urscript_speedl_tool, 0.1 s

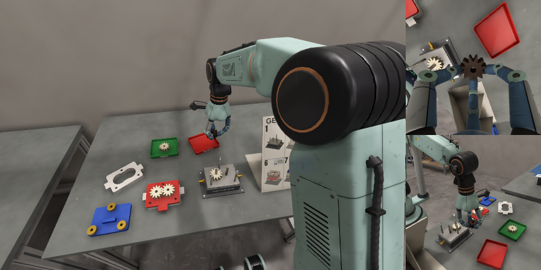R 54 456 477, 0 100 -2, 64 1 76, 33, tips 0 -32 146, 28 16 146, -8 4 146. Base. Camera 619, 0 70 71, 100 0 0

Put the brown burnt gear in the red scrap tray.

speedl(in_tool([0.200, 0.077, 0.044, 0.00, -0.01, 0.53]), a=5)
rq_move(222)
set_thumb([0.000, 0.000, 0.000])
set_index([0.000, 0.000, 0.000])
set_middle([0.000, 0.000, 0.000])
set_base([0.000, 0.000, 0.00])
